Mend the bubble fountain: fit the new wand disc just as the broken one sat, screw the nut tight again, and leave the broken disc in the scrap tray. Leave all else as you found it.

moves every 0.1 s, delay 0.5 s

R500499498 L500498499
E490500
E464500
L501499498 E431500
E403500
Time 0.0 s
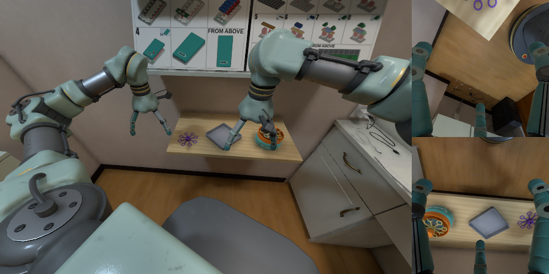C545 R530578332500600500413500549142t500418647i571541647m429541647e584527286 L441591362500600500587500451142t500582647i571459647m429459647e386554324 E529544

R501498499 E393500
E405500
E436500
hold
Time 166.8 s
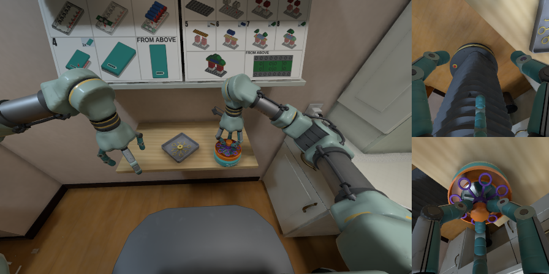C544 R526606354501600499597499526025t500479646i517509645m481511647e583571322 L438592320500600500531500595100t500558647i550471647m450471647e376544289 E497544

R500501499500528500500
R501502499501539500500
R500502499501549500500t500511495i486492493m516489491
R500502499501556500500t500513494i484491491m519488489
R500502499500560500500i483490491m520487489
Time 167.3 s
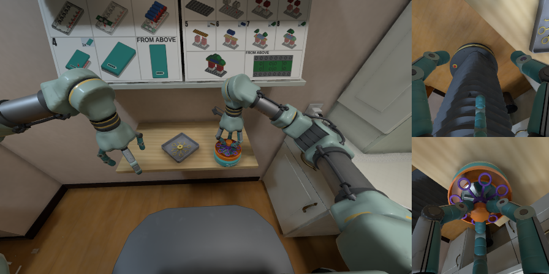C544 R525606353501600499597499523024t500480646i517509645m482511646e583571322 L438592320500600500531500595100t500558647i550471647m450471647e376544289 E497544

R500501499500562500500t500513494
R500501499500562499500
R500501499500563499500
R500501499500563499500
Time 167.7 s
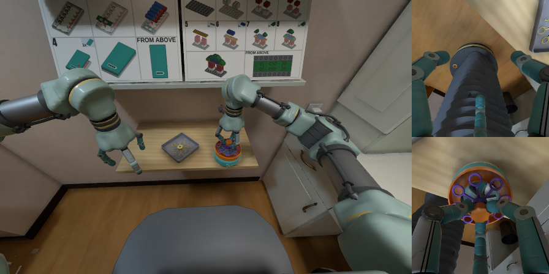C544 R525607354501600499599499483024t500481645i516510645m481511646e584568322 L438592320500600500531500595100t500558647i550471647m450471647e376544289 E497544

R500501499501563500500
R500501499501563500500i481490490m519486489
R500501499501563500500
R499501500500563500500
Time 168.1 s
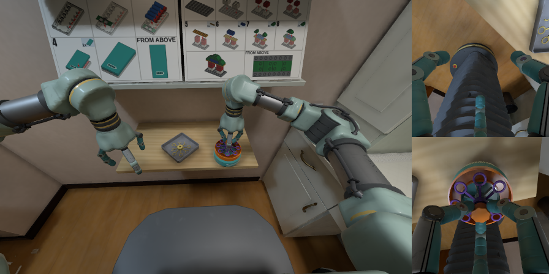C544 R525607354501600499568499427023t500481645i517510645m482511646e586561322 L438592320500600500531500595100t500558647i550471647m450471647e376545289 E497544

R499501500500563499500
R499502500500563499500
R499501500500563499500
R500501500501563499500i480492490m517486490
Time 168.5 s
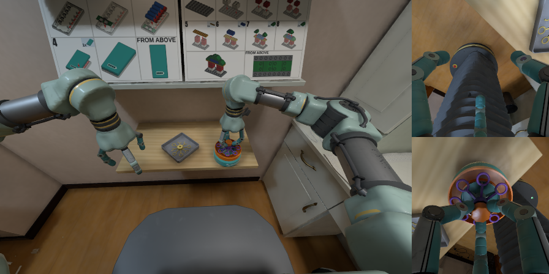C544 R526607354501600499509499400023t500481645i517509646m483511646e587554322 L438592320500600500531500595100t500558647i550471647m450471647e376545289 E497544

R500501500501562500500
R500501500501562500500
R500501500501563500500
R500501500500563499500
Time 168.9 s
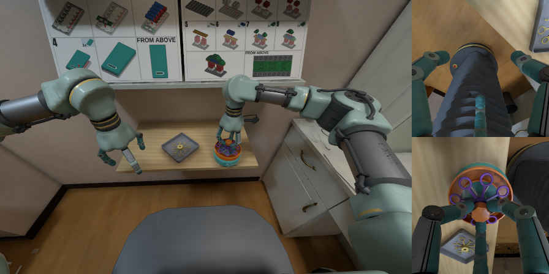C544 R526607354501600499439500421023t500481645i518509646m483511646e587546322 L438592320500600500531500595100t500558647i550471647m450471647e376544289 E497544

R500501500500563499500
R500501500500563499500
R500501500501563499500
R500501500501563499500
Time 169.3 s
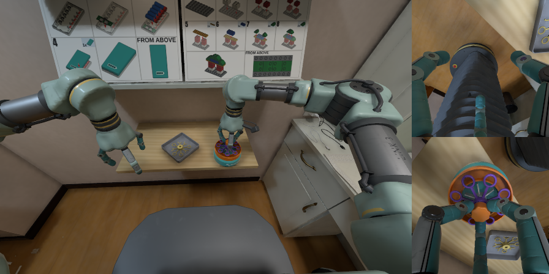C544 R526607354501600499406500467023t500480645i517509646m483510646e587541322 L438592320500600500531500595100t500558647i550471647m450471647e376545289 E497544

R501501500501563500500
R501501500501563500500
R501501500501563500500
R501501500501563499500
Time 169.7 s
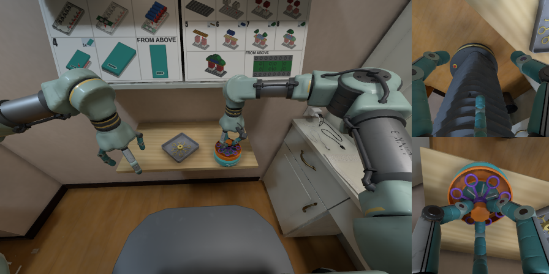C544 R526607354501600499405501532023t500480646i517509646m482509646e586535321 L438592320500600500531500595100t500558647i550471647m450471647e376545289 E497544

R501501500501563499500
R501501500500563499500t500515493i483492491m519489490
R501501500500563500500
R501501499500562500500
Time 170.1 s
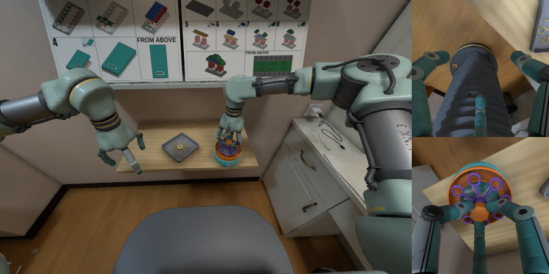C544 R526607354501600499445501583023t500479646i516508645m482509646e584529320 L438592320500600500531500595100t500558647i550471647m450471647e376545289 E497544

R501501499501559500500
R501502499501553499500
R501501499501544499500
R501501499500533499500
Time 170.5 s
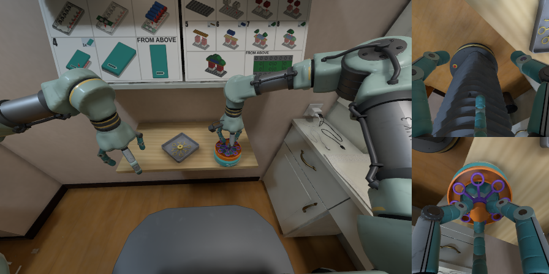C544 R526607354501600499508501600023t500479646i516509645m481508646e581522319 L438592320500600500531500595100t500558647i550471647m450471647e376544289 E497544

R501501499500520500500
Rt500515493i485491491m520489489
hold
hold
